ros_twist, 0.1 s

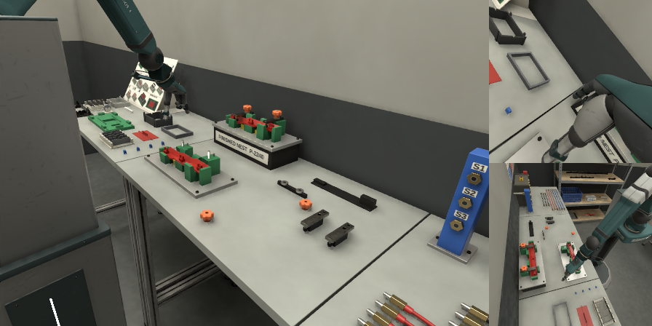R 220 -554 126, 0 0 -100, 25 -97 0, 72, tips 15 -12 123, 15 106 123, 6 44 75. Base. Camera -727 54 445, 64 -65 -42, -70 -71 3

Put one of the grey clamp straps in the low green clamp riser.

twist: {linear: {x: 0.000, y: 0.000, z: 0.000}, angular: {x: 0.00, y: 0.00, z: 0.00}}
gripper: {position: 0.072}
thumb: {thumb_x: 0.000, thumb_y: 0.000, thumb_z: 0.000}
index: {index_x: 0.000, index_y: 0.000, index_z: 0.000}
middle: {middle_x: 0.000, middle_y: 0.000, middle_z: 0.000}
cmd_vel: {linear: {x: -0.197, y: 0.002}, angular: {z: -0.18}}
